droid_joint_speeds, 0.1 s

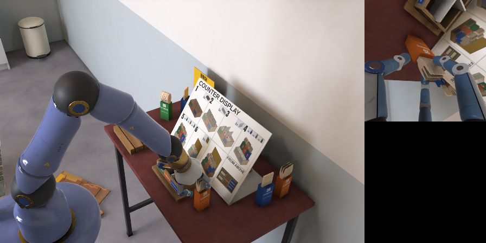R joints 51 24 25 125 7 8 -31, 498 -190 924, 46 -5 -89, 88 -9 46, 43, tips 0 -39 147, 21 12 150, -22 12 150. Torso joints 536. Base. Camera -109 -731 1812, 55 57 -61, 72 -69 1

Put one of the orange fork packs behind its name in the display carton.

[0.00, 0.00, 0.00, 0.00, 0.00, 0.00, 0.00, 0.85, 0.000, 0.000, 0.000, -0.034, -0.017, -0.008, 0.039, -0.017, -0.008, 0.000, 0.000, 0.000, 0.00]
